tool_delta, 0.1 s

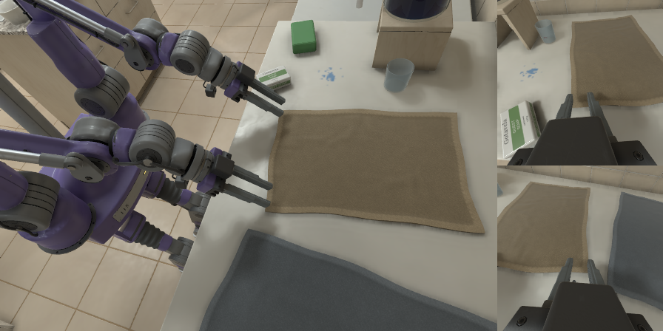R -69 548 273, 72 69 -12, -17 0 -99, 28. L -28 549 509, 72 69 -13, -17 0 -99, 28. Camera 594, -16 84 53, 98 18 0

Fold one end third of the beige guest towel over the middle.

R497499504500502500500 L498504505500502500500
